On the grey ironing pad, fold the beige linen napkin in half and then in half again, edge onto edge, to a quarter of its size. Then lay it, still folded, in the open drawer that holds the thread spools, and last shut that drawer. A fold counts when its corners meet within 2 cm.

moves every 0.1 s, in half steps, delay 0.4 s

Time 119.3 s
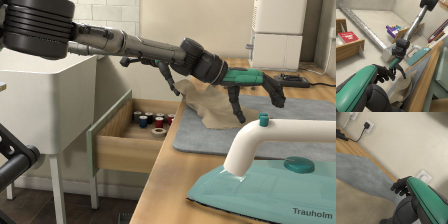C518 R555565462545589508588454516073t515503625i521591626m504591625r488591622l473592608e452514396 L512560512548564440476575562081t515501624i521405625m504405625r488405621l472404607e402545563

Rt500498500
L500500500
hold
Rt500499500 Lt500497500i500503500m500503500r500503500l500501500
L501502502t500495500i500505500m500505500r500505500l500503501
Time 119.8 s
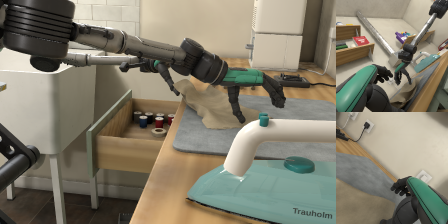C518 R555565462545589508588454516073t515502624i521591626m504591625r488591622l473592608e452514396 L511559514551552431478585548081t515501624i521405625m504405625r488405621l472404607e401553556

L501504504t500495500i500505500m500505500r500505500l500502501
L501506504t500495500i500505500m500505500r500505500l500506502
Lt500495500i500505500m500505500r500505500l500510502
L501504502t500495500i500505500m500505500r500505500
Lt500496500i500505500m500505500r500505500l500505500
L501504502t500496500i500505500m500505500r500505500l500504500
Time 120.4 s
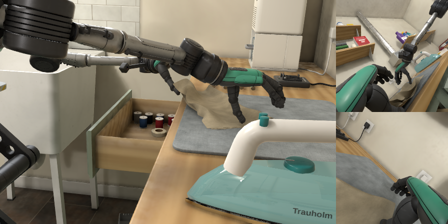C518 R555565462545589508588454516073t515503624i521591626m504591625r488591622l473592608e452514396 L511560514551552431478585548071t515497624i521410625m504410625r488410621l472406608e401553556

Lt500496500i500505500m500505500r500505500l500505500
Rt501499501 L501504502t500496500i500505500m500505500r500505500l500505500
Lt500496500i500505500m500505500r500505500l500505500
L501504502t500496500i500505500m500505500r500505500l500505500
L501504502t500496500i500505500m500505500r500505500l500505500
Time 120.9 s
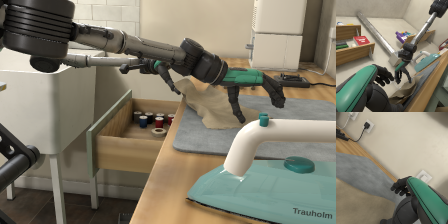C518 R555565462545589508588454516072t515503624i521591626m504591625r488591622l473592608e452514396 L512561515551552431478585548056t515490624i521418625m504419625r488418621l472419609e401553556

L501504504t500496500i500505500m500505500r500505500l500505500
Rt500498499 Lt500495500i500505500m500505500r500505500l500505500
L501502502t500495500i500505500m500505500r500505500l500505500
L499504503t500495500i500505500m500505500r500505500l500505500
L499504503t500495500i500505500m500505500r500505500l500505500
